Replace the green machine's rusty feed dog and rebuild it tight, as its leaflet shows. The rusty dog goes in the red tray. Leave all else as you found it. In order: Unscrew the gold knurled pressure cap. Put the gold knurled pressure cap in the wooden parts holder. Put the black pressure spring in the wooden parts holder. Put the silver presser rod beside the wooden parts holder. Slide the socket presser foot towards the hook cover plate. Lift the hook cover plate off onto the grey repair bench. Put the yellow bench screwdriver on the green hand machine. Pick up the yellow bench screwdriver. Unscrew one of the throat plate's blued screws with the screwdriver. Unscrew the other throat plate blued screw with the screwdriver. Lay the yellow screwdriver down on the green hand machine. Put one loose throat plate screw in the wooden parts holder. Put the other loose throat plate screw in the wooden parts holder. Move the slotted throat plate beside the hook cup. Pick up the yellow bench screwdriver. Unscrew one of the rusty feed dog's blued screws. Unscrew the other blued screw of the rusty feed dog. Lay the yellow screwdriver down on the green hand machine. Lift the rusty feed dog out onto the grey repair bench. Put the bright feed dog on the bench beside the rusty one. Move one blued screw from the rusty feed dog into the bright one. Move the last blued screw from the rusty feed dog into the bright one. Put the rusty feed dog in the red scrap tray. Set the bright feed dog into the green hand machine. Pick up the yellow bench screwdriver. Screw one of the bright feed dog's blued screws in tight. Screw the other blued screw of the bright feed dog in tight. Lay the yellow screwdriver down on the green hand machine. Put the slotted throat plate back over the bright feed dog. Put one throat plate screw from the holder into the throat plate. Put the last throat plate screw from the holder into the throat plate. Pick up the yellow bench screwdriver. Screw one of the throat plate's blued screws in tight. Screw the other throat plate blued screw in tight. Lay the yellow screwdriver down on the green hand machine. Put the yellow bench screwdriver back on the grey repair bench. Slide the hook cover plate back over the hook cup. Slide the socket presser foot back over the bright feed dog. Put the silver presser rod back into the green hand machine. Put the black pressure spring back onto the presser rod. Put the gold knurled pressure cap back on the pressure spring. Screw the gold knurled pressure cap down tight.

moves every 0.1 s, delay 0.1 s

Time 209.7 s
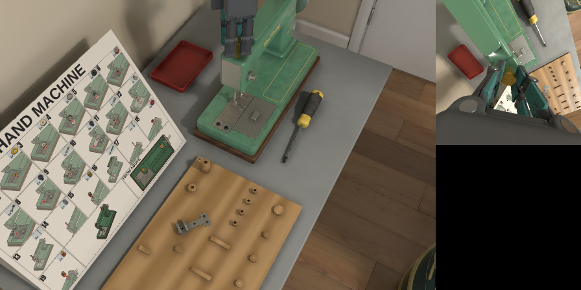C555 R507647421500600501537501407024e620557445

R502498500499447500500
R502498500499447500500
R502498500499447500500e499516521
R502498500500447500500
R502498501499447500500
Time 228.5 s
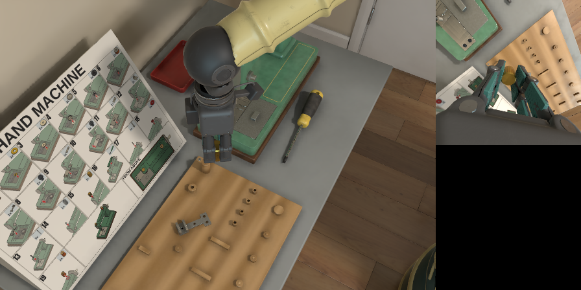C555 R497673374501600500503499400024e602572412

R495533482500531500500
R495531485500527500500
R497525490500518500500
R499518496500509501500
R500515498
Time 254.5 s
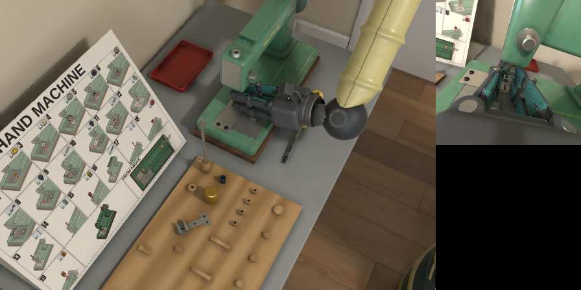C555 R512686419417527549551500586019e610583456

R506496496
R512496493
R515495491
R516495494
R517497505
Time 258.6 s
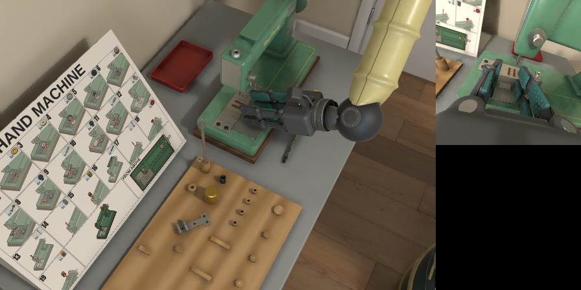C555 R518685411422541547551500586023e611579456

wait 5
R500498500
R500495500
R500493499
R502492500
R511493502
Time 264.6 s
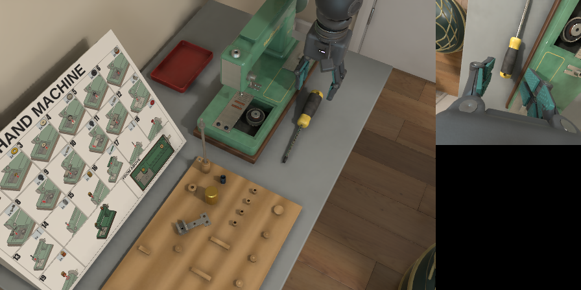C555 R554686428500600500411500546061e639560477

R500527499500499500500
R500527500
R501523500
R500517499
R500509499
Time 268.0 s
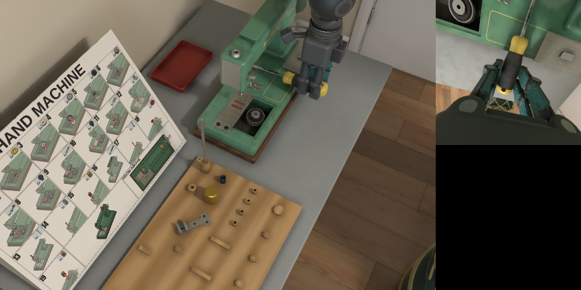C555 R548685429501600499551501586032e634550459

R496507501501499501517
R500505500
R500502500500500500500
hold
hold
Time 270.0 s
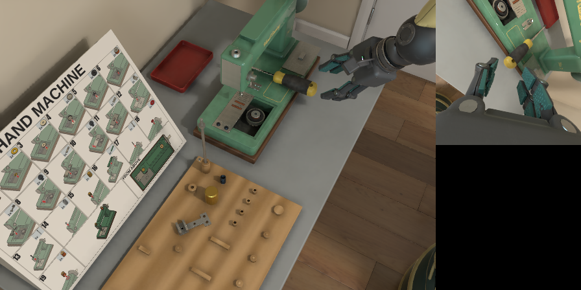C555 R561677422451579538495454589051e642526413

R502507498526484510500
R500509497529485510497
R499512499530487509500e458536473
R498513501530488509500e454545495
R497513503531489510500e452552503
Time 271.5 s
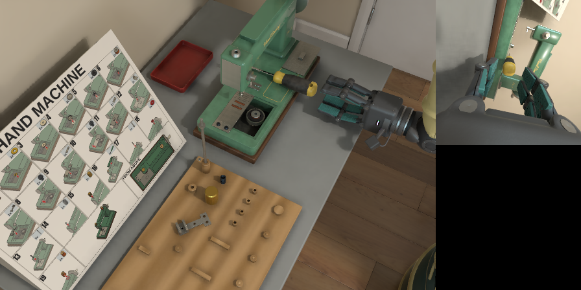C555 R561688421414507551494400504051e606565406

hold
R500500501
hold
hold
R491500505501500500497
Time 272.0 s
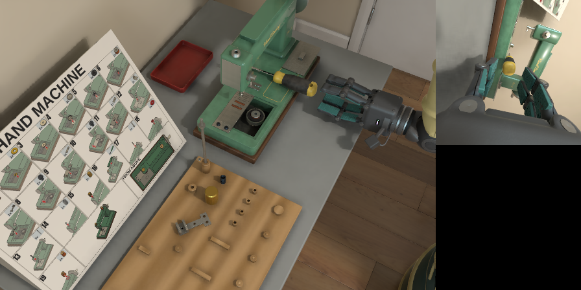C555 R561688422414507551494400503051e606565406

R482501510500500500495
R478501512500499500500
R479501512
R482500510
R486500508
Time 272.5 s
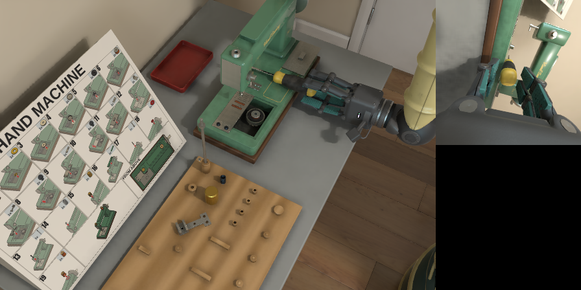C555 R550689428414506550495400503046e605566410

R492501504e500501500
R498500501e500500498
R500499500e500500499
R500499500500500500460
R500500500500500500460
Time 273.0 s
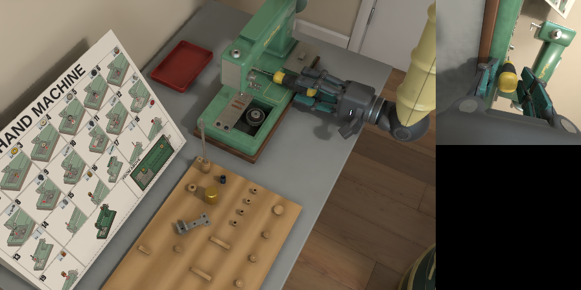C555 R548689429414506550494400503046e605566410

R500500499500500500460
R500500499500500500467
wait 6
R500500499
hold
hold
R500496499
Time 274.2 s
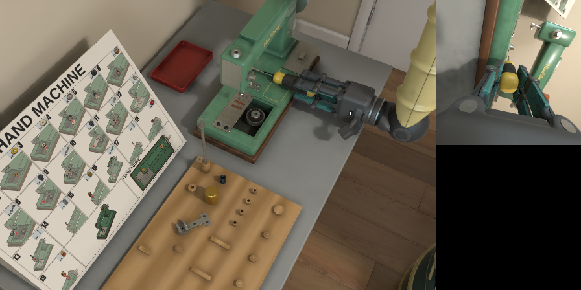C555 R548689429414506550495400503028e605566410

R500491499499500499500
R502482500496500495500
R505475501494501489500
R507468499491501485500e547442515
R507463498489500482500e558438516
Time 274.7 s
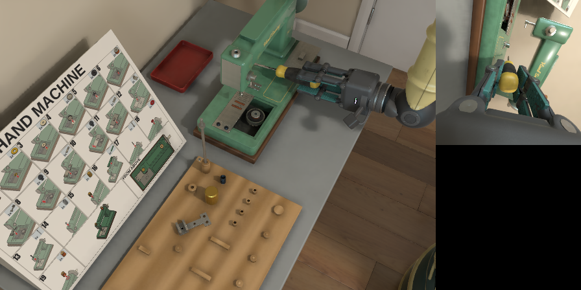C555 R550678429417523550480403512028e619548415

R508462496488500480500e565440523
R510462495488500479500e567450537
R510462493487500478500e567460541
R507466492487500480500e555469522
R504474492489501485500e538476496
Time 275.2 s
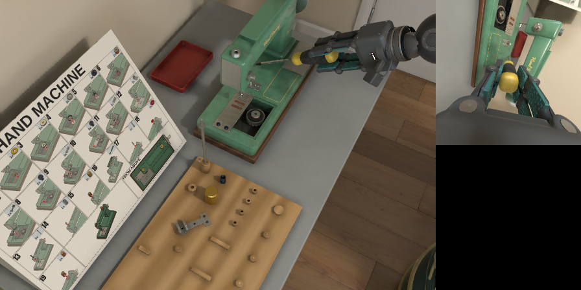C555 R555659426434564540445423533028e653522429

R500479493491502488500e525483485
R498481494492503488500e520490498
R497480494491504488500e514499525
R489482493488507488500e500516555
R478484490485512486500e485529563
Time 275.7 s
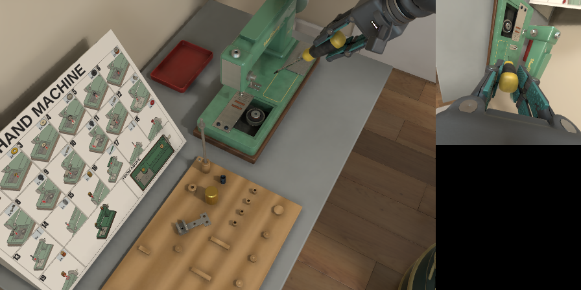C555 R553647421454583530433445550028e662520438

R471486489483516484500e473535550
R465484485481519483500e463537533
R461484481481522483500e456537516
R456489479483524486500e452534497
R452496478487524490500e452530482
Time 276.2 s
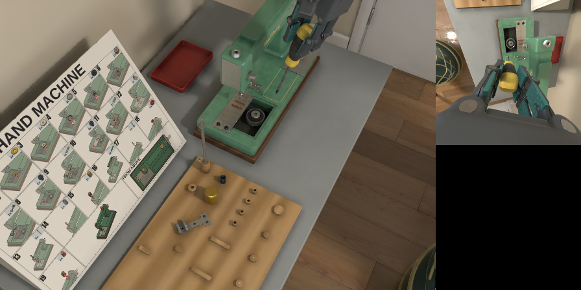C555 R533639412489599508449487585028e642538452

R451500476492525493500e453527470
R452503476496524496500e455528468
R454505479497523497500e458534478
R459506487498522498500e463538489
R470508499499517499500e475531498
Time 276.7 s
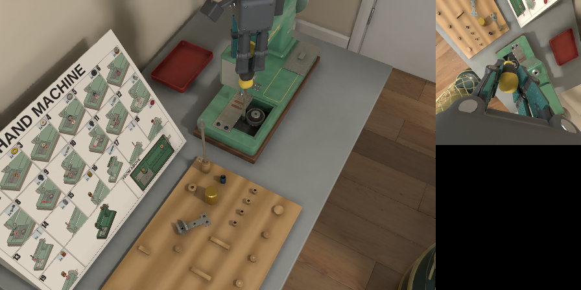C555 R507639401501600500491500600028e618556439

R483507507500511500500e487518500
R494503505500506501500
hold
hold
hold
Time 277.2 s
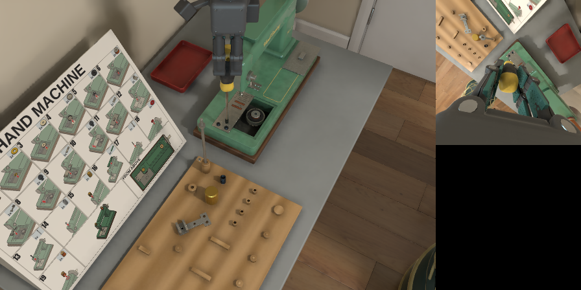C555 R503641403500600500501500600028e615561440

R500500501
hold
R500500501
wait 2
R500500500500521500500
R499501500500542499500
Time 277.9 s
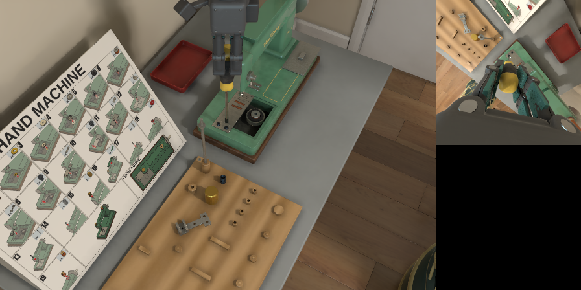C555 R503642403500600500506500600028e615560439

R499501499500549499500
R499501500501549500500e502488479
R499501501501549500500
R499501501500550500500
R499501501500550500500e502490478
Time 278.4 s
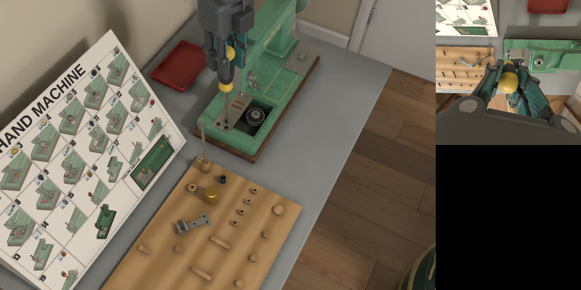C555 R502642404500600500579500562028e615556431

R500501501500549500500
R501501500501550500500
R500501501501549499500
R500501501500542499500e499501499
R500501500500533500500e499504515
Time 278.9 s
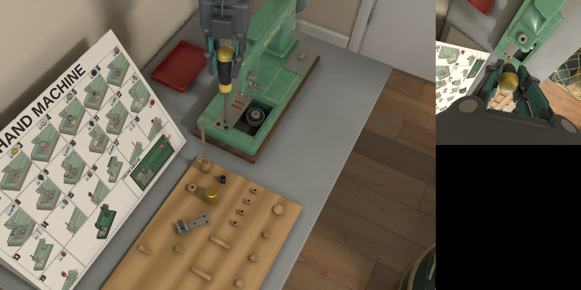C555 R502643404500600500593500464028e616552420

R500500502500522500500e500504514
R501500501500513500500
R500499499500506500500
R500499499
hold
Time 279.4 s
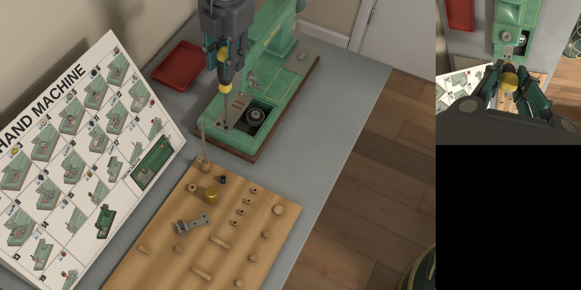C555 R502644404500600500578500437028e616553423

hold
hold
hold
R501499499
hold
R500499499
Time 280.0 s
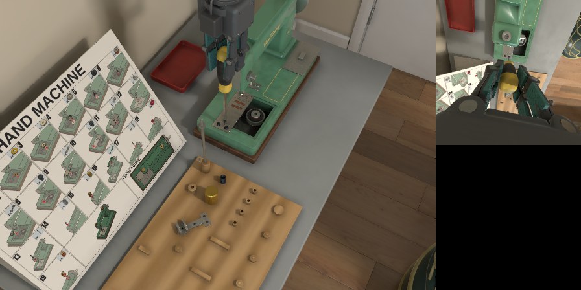C555 R502644404500600500578500437028e616553423

R500499499
hold
hold
R500500500e500502506
R500502499e499504509
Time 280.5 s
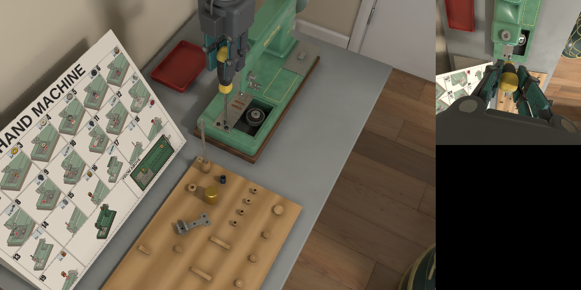C555 R502644404500600500578500437028e616553424

R500504499e499505509
R501503499e499504508
R501503500e499504508
R500503500e499505509
R500503500e498505509
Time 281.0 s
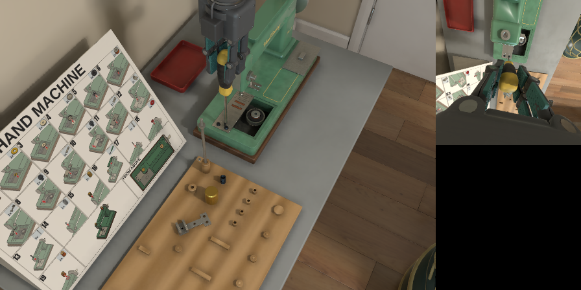C555 R502646404500600500578500437028e615556428

R500500500e500499499
hold
hold
hold
hold
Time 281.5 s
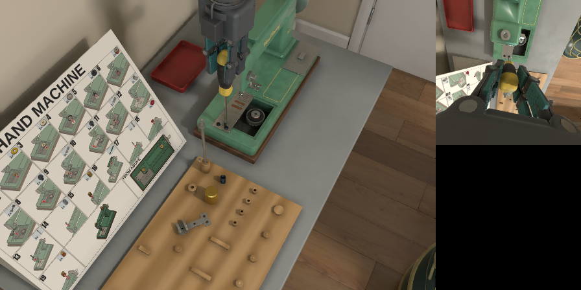C555 R502646404500600500578500437028e615555428

hold
R501499499500502500500
R502499498500504500500e501501505
R501499499500503500500e500504509
R500501500e499505509
R500501500500497500500e499505510
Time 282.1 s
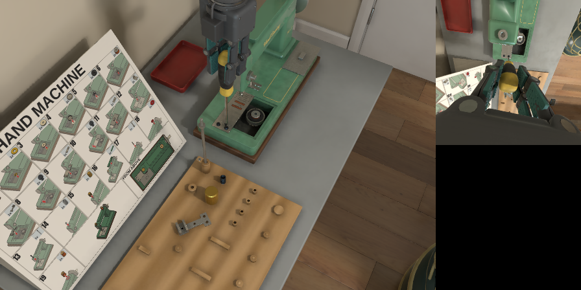C555 R502646404500600500576500435028e615557431

R500502499500494500500e499506510
R500502500499493500500
R500502500499492500500e499508512
R500503500499490500500
R500503500499486500500
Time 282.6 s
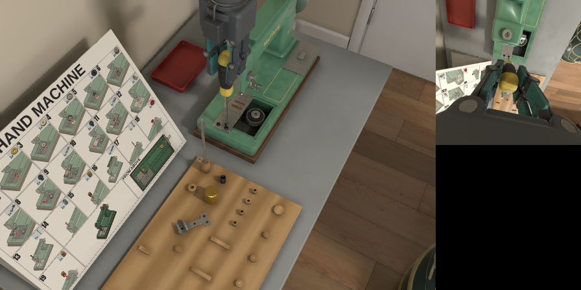C555 R503646404500600500584501446028e615560436

R500503499499472500500
R500503499500458500500
R500502499499451500500
R500502500499448500500
R500502499499446500500
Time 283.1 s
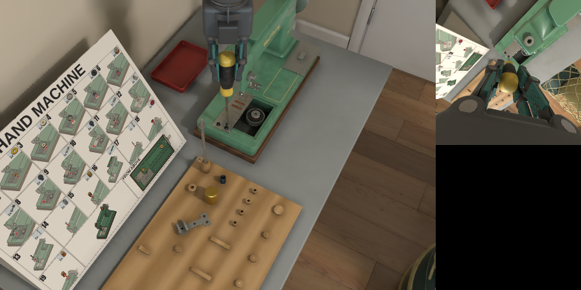C555 R503646403500600500598500520028e613566444

R500502499499446501500
R500502499499446501500
R500502500499447501500e497513512
R500502499499446501500
R500502499499447501500
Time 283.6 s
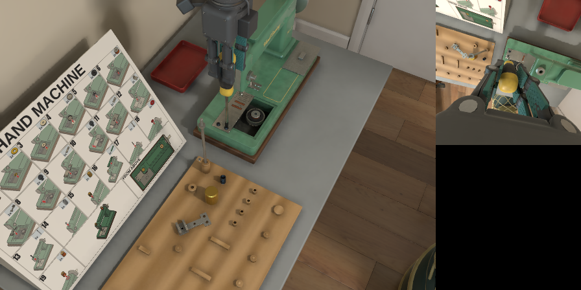C555 R503646403500600500533500595028e612573450

R500502500499447500500
R500502500500447500500
R500502500500447500500
R501501500499449500500
R501501500499450500500
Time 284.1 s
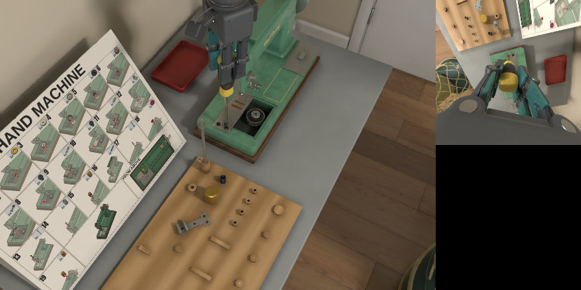C555 R503646403500600501437500578028e610581455

R501501500499450500500
R500501500499449500500
R500501500500449500500e498508504
R500501500500450501500
R500501500500450501500
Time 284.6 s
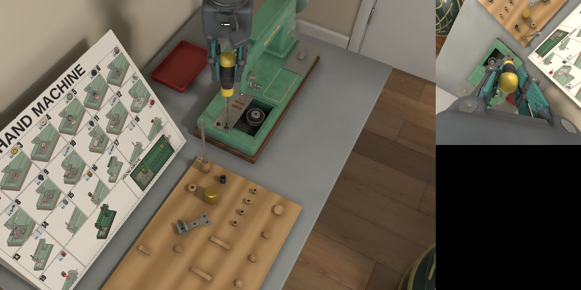C555 R503646403500600501400500492028e609586459

R500499500500465500500
R500496500500490500500
R500495499500516500500
R500495499500538500500
R500497499500548500500
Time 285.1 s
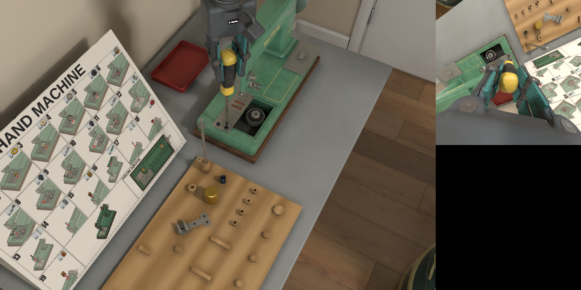C555 R503645403500600500400500490028e609586458

R500499499500550500500
R501499499500550500500
R501499499500550499500
R500499499500550499500
R499499499500551500500
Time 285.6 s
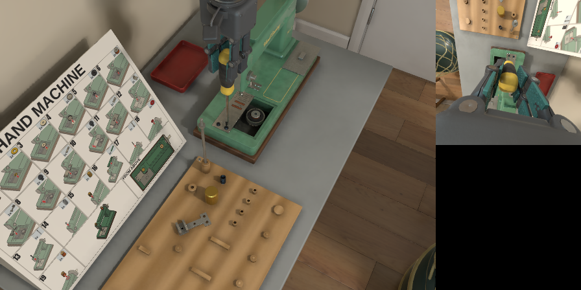C555 R503644403501600500435501576028e610581455

R500499500500553500500
R501499500500553500500
R500499499500552500500e504484490
R500500499500553500500
R500499499500553500500
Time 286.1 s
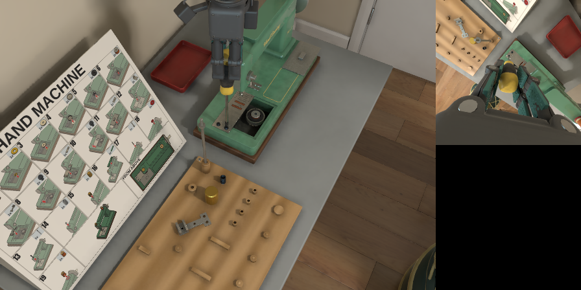C555 R503645403500600499522501598028e612575452

R500499500500553499500
R500499500500550499500
R500500499500541500500
R500500499501530500500
R500499500501519500500
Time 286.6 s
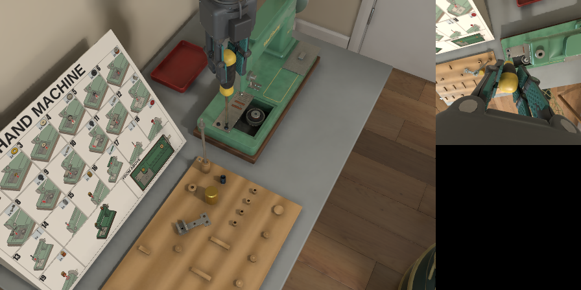C555 R503644403500600500592500540028e613567446

R500499500500510500500
R501499500500504500500
hold
hold
R500501500500520500500
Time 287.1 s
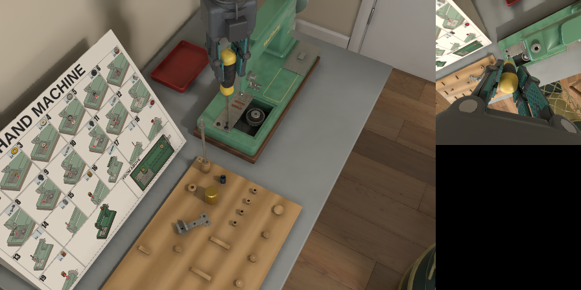C555 R503644403500600500595500531028e614566445

R499501500500540499500
R499500499500546499500e503488484
R500501500500545500500
R500501501500540500500
R500500501500533500500
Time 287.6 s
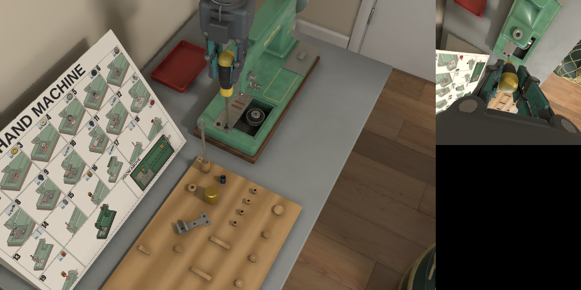C555 R502645403500600500589500454028e614561438

R500500500500522500500
R500500499501512500500
R500500499
R500501500500501500500
R500502501500498500500
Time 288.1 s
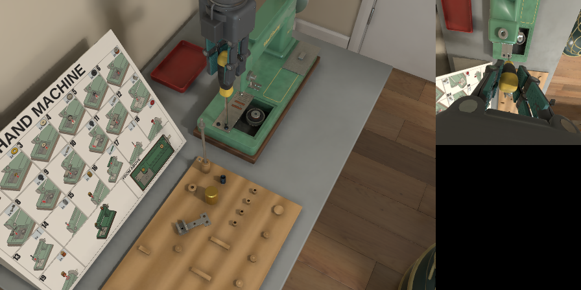C555 R502646403500600500576500435028e615559435

R501501500500495500500
R501500499500492500500
R500500499500491500500
R500501500499490500500
R500501500499486500500
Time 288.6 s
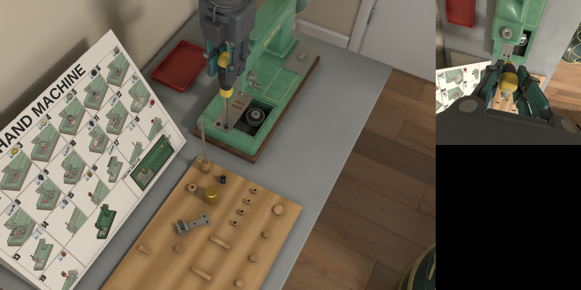C555 R502646403500600500584500446028e614560437

R501501499500473500500
R501501499500459500500
R500500500499451500500e498512516
R500500500499447500500
R501500500499447500500
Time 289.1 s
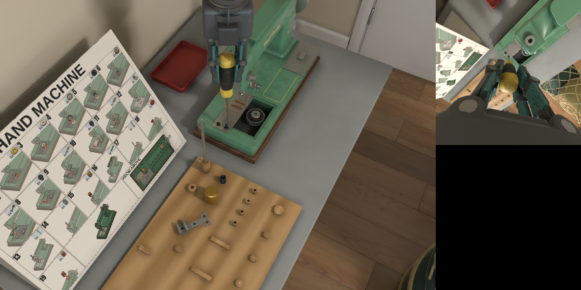C555 R502646403500600500598500522028e613566444

R501500500499448500500
R501500500499447500500
R501500500499447500500
R501500499499446500500
R501500500499446500500
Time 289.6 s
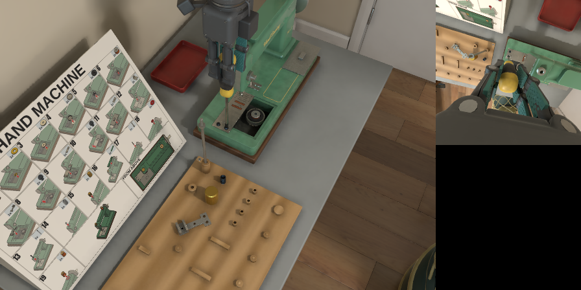C555 R503646403500600500533500595028e612574451

R500500500499447500500
R500500500499448500500e498511507
R500500500499449500500
R501500500499449501500
R501500500499449501500
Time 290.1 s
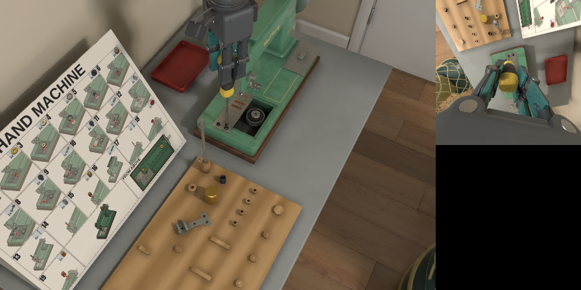C555 R503646403500600500438500578028e610581456

R500500500499449500500
R499500500500449500500
R500500500500450500500
R500500500499450500500
R500500500499450500500
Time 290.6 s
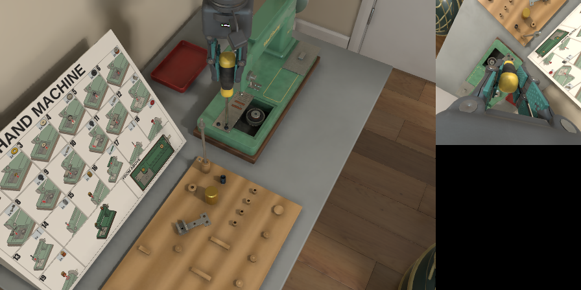C555 R503646404500600501400500492028e609587459

R500498500500465500500
R500495499500490500500
R500494499500516500500
R501495499500537500500
R501497499500548500500
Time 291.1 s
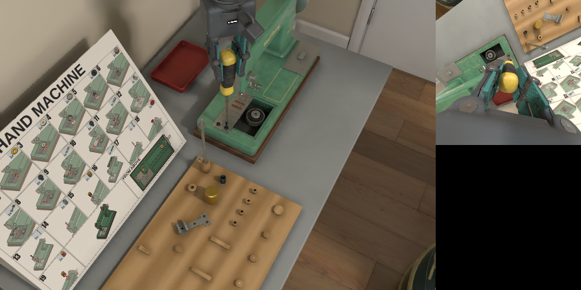C555 R503644403500600500401500490028e609587459

R501499500500550500500
R500500500500550499500
R500499499500551500500
R500499499500550500500e503486493
R501499499500550500500
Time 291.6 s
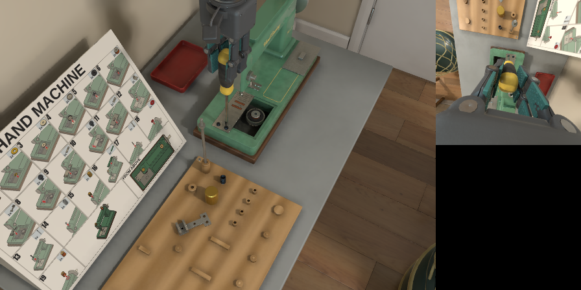C555 R503645403500600500436500577028e610581456

R501499499500550500500
R500500499500552499500
R500499499500552500500
R500499499500552500500
R500499499500553500500
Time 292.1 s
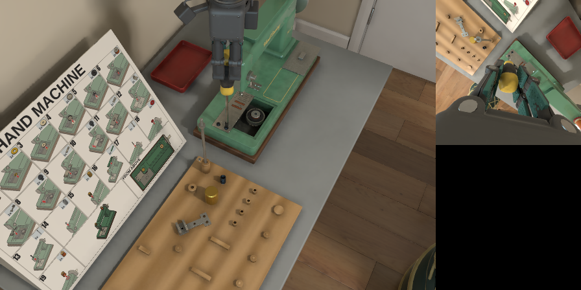C555 R503644403500600499529500596028e612574452

R500500499500553499500
R500500499500550499500e503485487
R500499500500542500500
R500498500501532500500
R500499500501520500500
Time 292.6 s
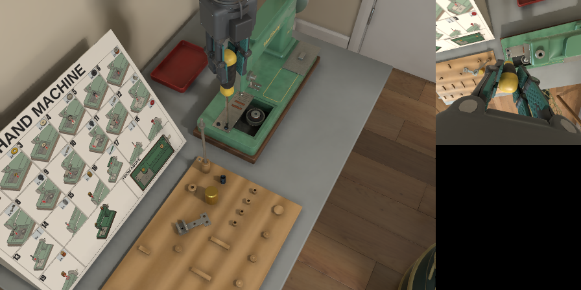C555 R503644403500600500591500540028e613567446

R500500500500511500500
hold
hold
hold
R500501500500503500500
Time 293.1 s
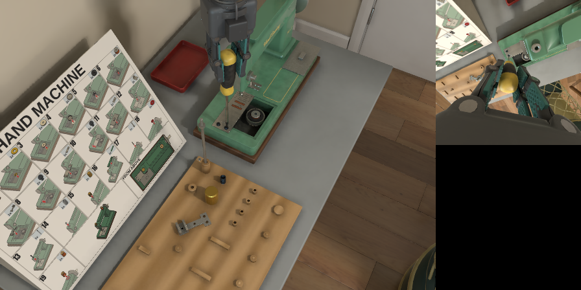C555 R503644403500600500595500531028e613566445

R500502500500505500500
R500503500
R500502500500499500500
R500502500500490500500
R500502500500480500500
